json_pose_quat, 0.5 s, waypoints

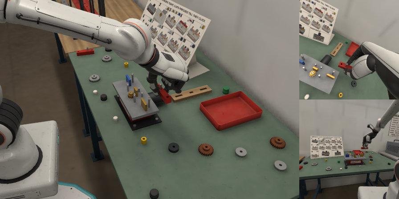R 570 53 174, -4 19 -98, 98 21 0, 5, tips 21 47 177, 23 82 178, 9 64 89, -14 61 80, -32 59 72. Base. Camera 358 -676 755, 17 75 -64, 98 -22 0
{"arm": {"position": [0.570, 0.053, 0.174], "rotation": [0.076, -0.627, -0.773, -0.060], "gripper": 0.005, "thumb": [0.021, 0.047, 0.177], "index": [0.023, 0.082, 0.178], "middle": [0.009, 0.064, 0.089], "ring": [-0.014, 0.061, 0.080], "little": [-0.032, 0.059, 0.072]}, "base": [0.000, 0.000, 0.000]}

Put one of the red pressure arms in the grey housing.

{"arm": {"position": [0.528, 0.126, 0.165], "rotation": [0.078, -0.649, -0.755, -0.063], "gripper": 0.000, "thumb": [0.025, 0.071, 0.169], "index": [0.026, 0.059, 0.170], "middle": [0.009, 0.064, 0.088], "ring": [-0.015, 0.062, 0.079], "little": [-0.031, 0.059, 0.072]}}
